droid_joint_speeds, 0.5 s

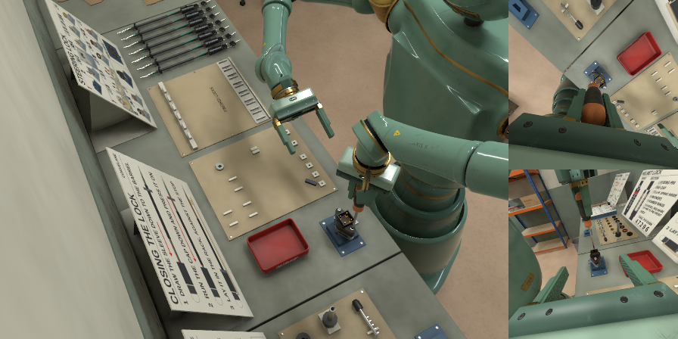R joints 67 64 -77 124 -60 37 -76, 387 -82 996, 1 94 -35, 100 -1 1, 95. L joints 140 29 -125 123 138 -74 130, 387 122 1033, 0 -1 -100, 55 -83 0, 29. Torso joints 303. Base. Camera 793 515 1919, -22 -52 -82, -89 45 -5

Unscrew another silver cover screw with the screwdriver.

[0.00, 0.00, 0.00, 0.00, 0.00, 0.00, 0.00, 0.13, -0.39, 0.18, 0.45, -0.01, -0.09, -0.47, -1.73, 1.00, 0.000, 0.000, 0.000, 0.000]
